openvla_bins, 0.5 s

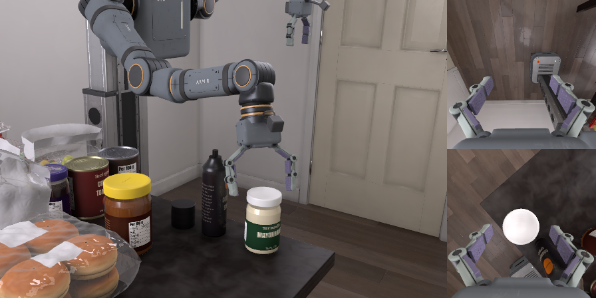R 77 87 928, 7 100 -3, -96 6 -28, 106. L 248 -347 1589, -2 95 30, -56 24 -80, 106. Camera 472, 2 -95 -30

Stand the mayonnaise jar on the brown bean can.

128 129 128 128 128 128 159 128 128 128 128 128 128 255
